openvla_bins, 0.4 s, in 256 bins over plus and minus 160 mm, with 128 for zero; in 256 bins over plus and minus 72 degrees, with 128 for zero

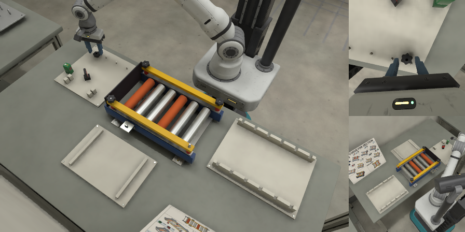R -376 -311 1217, -2 55 83, -98 -19 10, 44. Base. Camera 1722, 2 -54 -84

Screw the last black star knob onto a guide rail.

128 133 135 128 128 128 102 128 128 128
